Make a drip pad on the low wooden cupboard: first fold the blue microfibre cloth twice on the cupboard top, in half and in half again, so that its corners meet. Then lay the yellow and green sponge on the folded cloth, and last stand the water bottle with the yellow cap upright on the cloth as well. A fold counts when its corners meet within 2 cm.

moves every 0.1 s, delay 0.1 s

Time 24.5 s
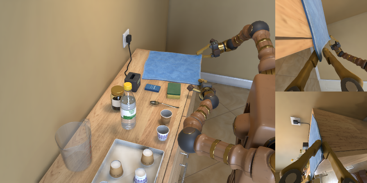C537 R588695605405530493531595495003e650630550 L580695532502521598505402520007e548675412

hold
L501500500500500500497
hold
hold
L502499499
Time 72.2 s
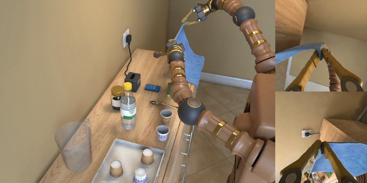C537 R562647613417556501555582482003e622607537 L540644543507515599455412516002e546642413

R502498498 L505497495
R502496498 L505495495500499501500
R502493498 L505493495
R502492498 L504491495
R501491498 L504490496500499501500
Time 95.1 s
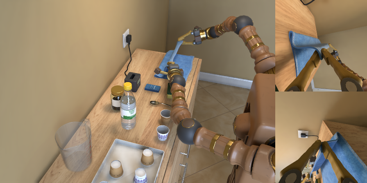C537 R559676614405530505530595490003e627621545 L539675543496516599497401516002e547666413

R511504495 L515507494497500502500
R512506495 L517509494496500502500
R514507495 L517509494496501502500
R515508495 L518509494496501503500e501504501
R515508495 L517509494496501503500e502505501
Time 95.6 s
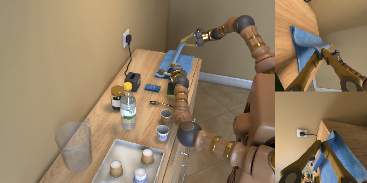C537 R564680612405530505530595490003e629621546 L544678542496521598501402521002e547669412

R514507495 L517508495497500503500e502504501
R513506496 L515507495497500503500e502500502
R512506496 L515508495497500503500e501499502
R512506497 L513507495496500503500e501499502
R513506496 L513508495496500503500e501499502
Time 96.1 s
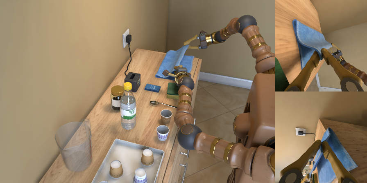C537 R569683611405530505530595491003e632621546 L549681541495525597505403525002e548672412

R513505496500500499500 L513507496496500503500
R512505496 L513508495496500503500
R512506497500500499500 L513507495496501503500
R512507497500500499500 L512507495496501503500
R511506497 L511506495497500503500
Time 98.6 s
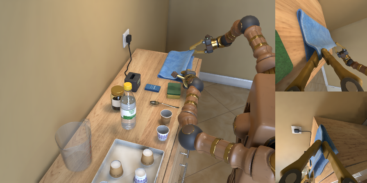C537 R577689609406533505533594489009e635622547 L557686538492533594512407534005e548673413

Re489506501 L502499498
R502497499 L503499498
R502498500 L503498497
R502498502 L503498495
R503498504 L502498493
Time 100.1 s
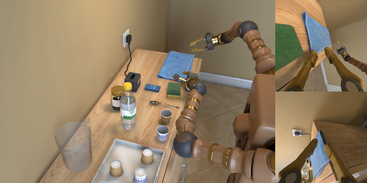C537 R580688618406533505533594490026e636631550 L558683528492533594512407534022e542675405

R506499509 L508491485
R506498507 L508492486500500500494
R505497504 L507493488
R504498502 L505496492
hold
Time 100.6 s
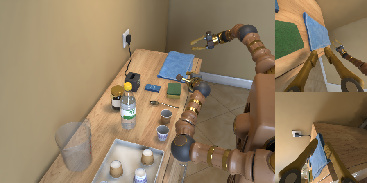C537 R582688622406533504533594489021e638636551 L560680522492533594512407533019e540675401

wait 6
L502500500
hold
hold
hold
R501497497498501501500 L503497496499501500504
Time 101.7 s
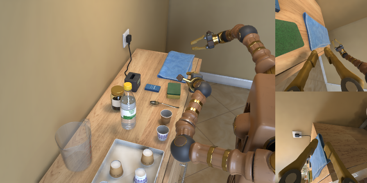C537 R582688622406533505533594489021e638636551 L561680522492533594512407534019e540675402

R501497497495502501500 L504493493498501501500
R501498497492503501500 L504488488497501501500
R501498497489504502500 L504485484496501500500
R501499497487504502500 L504483480496501500500
R501499497485504502500 L505482477495501500500e488484487
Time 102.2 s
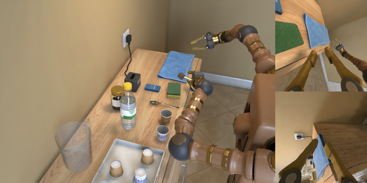C537 R582688622405532504530592474021e638636552 L562675516493537593513408538023e537669399

R502499497484505502500 L504481474494501501500
R502498498483505503500 L504480473494501501504
R501497497483506503500 L504480472493501501500
R500498497482506503500 L504482471493501500503
R499498497481506503500 L504484470493501500500
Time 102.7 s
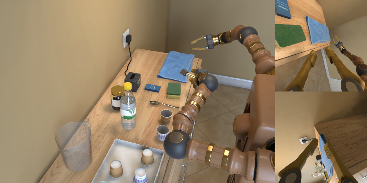C537 R581688622404529504523583449021e639638552 L563666504494545589514412545030e532660393

R499499497481505502500 L504485469493501500503e490485479
R500499497482505502500 L503487468493502500500e491488478
R501499497482505502500 L502489467492502500500
R501499497483505503500e489510501 L500489465491502501500
R501499497482505502500 L500489463491502501505
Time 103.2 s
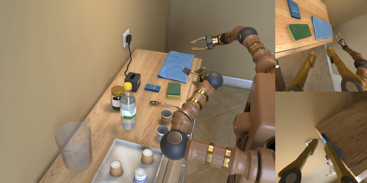C537 R581689622404527504516568429021e639639552 L563662492496553584515417553033e529652385

R500498497482504502500 L499489459490502501500
R500497497481504502500 L499489456490502500504
R500498497481505503500 L498489453489502500500e494489467
R500499497480505503500 L497489451489502500503
R500499497479505503500 L496490450488502501500
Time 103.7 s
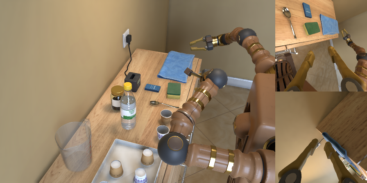C537 R580689622403524503508543410021e638641552 L561657471498566575518427565045e526643372

R500499497479505502504 L496490450488502501503
R500499497479504502500 L496491450488502501500
R500499496479504503500 L495491448487502500504e500496464
R500498496480504503500 L495492447487502500500
R500499496480504503500 L495491448487503500503
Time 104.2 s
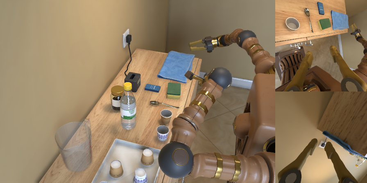C537 R580689622402521502502516401025e639643553 L559653451499577564520438576052e526637357

R499499496480504503500 L495492449488503500500
R499499496480504503500 L496493451488502500503
R499499497480503503500 L496494452489502500500
R499500497479503503503 L496495454489502501500e504505472
R499500497479503502500 L495497456489502500500
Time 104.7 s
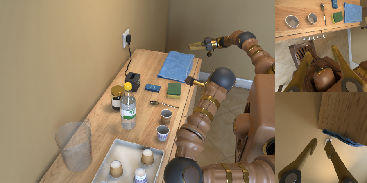C537 R578690622401517501496482402028e639646553 L556651428500587549524453585058e528634342

R498500496479503502503 L495498459490502500505e507503474
R498500495479503502500 L495499462490502500500e508501473
R498500495479503502503 L495498463491502500500e510499474
R498500496479503502500 L496499464491501500500e510498474
R498500496480502502503 L496500464491501501505e513495473
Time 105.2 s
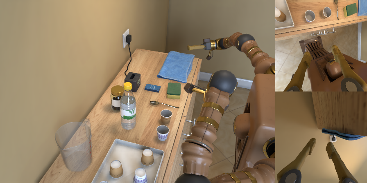C537 R577691621401514500493452413035e638649553 L553651412501593537526465590066e533632329

R498500496481502502500 L496500463490502501500e512497476
R498501496481502501503 L496499463490502501500e512498478
R498500496482502501500 L496498464490502500500e511500481
R498501496482502501504 L497498465491501500505e511499481
R497501496481502502500 L497499465491501500500e512498482
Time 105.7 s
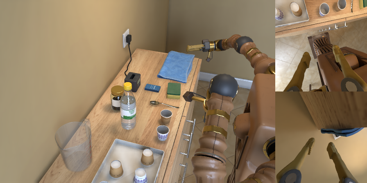C537 R575693621401512499493429430043e637652553 L551651397501597523528477593073e540629318

R496501496480502502504 L497498465491502501500e513497482
R496502495480502502500 L496499465491502501500e512500485
R497501495480501501505 L496498467491502500504e511501487
R497501495480501501500 L496498469492501500500e510500488
R497500495481501501504 L497498471492501500500e510498489
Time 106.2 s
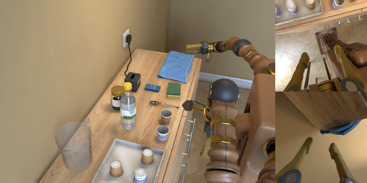C537 R573694621400509498493413452052e636656553 L549650384501599512531488594077e547628309

R497501495482501502500 L498499474493501501500e509497491
R497501495483501502503 L498500477493501501503e508497493
R497502495484501501500 L498499481494501501500e506498496
R497501495486501501500 L498499483495501500500e503499498
R498499495489500501500 L499498486496501500500e501499499
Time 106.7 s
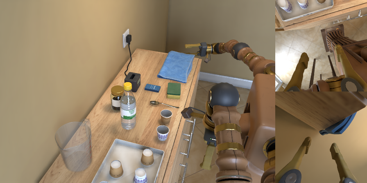C537 R572696620400506497495403476059e635660552 L547651374500600503532497595080e553626303

R499499496492500501500 L499498489e500499500
hold
R501498495498500500505 L501499497
hold
R502497495500500500497
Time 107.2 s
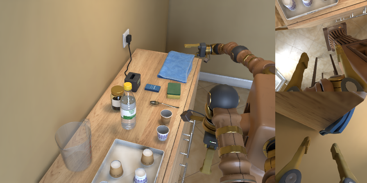C537 R571696620400505496495402483064e635664552 L546650371500600500533500594080e555626302

hold
hold
hold
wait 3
R501497494 L502498500
hold
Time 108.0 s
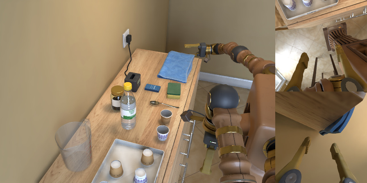C537 R571696620400505496496402483060e635664552 L546650371500600500533500594080e555626302

hold
hold
hold
R499497493500501500500
R498497490
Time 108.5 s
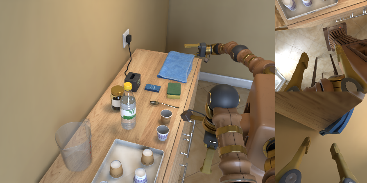C537 R571696620400505497495402483060e635662552 L546650371500600500533500594080e555626302

R496496487
R496497485
R495497484
R495497483
R495497484
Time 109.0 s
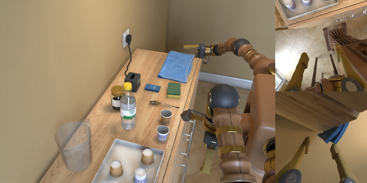C537 R569696616400505498496402483060e635651553 L546650371500600500533500594080e555626302

R496496485
R497496488
R498496491
R499497494
hold
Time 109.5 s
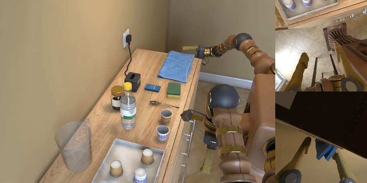C537 R566695612400505498495402483060e635646553 L546650371500600500533500594080e555626302

hold
R502498497500500500494
hold
R502497497
hold
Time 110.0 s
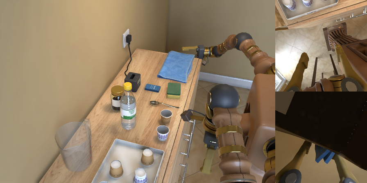C537 R566695611400505497495402483054e635646552 L546650371500600500533500594080e555626302

R501497498500500500487
R501497498
R501496498501500500486e487506499
hold
R501496497500500500493
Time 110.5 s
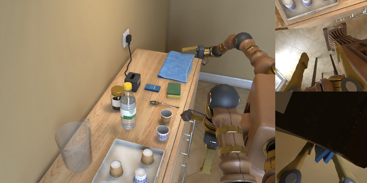C537 R566695611400505497495402483030e634646552 L546650371500600500533500594080e555626302

R501496497
R501495497500500500494
R501495497
hold
R502496498
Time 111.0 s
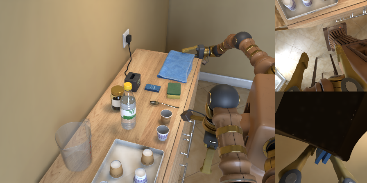C537 R566694611400505497495402483018e634645552 L546650371500600500533500594080e555626302

hold
R502497498
R502497498500500500494
hold
hold
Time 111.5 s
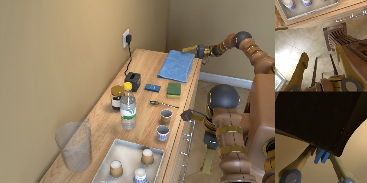C537 R566694611400505497495402483012e634644552 L546650371500600500533500594080e555626302

R501497498
R501497498500500500495
hold
hold
hold
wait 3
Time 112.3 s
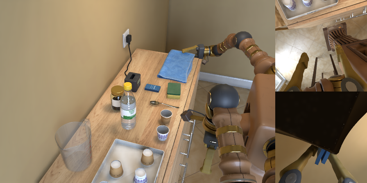C537 R566694611400505497495402483005e634644552 L546650371500600500533500594080e555626302

hold
hold
hold
hold
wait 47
R502497497503500499500
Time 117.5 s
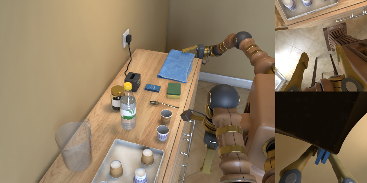C537 R566694611400505497495402483005e634644552 L546650371500600500533500594080e555626302

R502496497506500498500
R501495497510501497500
R501494497513501496500
R501493496515500495500
R501493496516500494500
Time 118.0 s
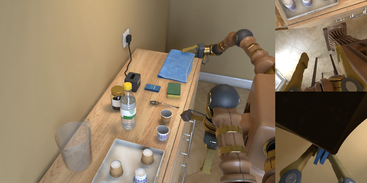C537 R566693611400510499491405469005e634640552 L546650371500600500533500594080e555626302

R501493496517500494500
R500492496519500493500
R501492496519500493500
R500492496520500493500e485485494
R501493496519500494500
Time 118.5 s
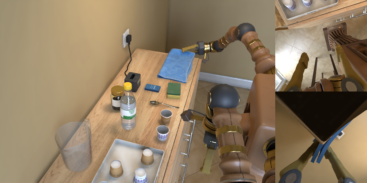C537 R565690610402520504481420443005e633630550 L546650371500600500533500594080e555626302

R500493496519500494500
R500493495518500494500
R500492495518500493500
R500493495519500493500
R501493495520500493500
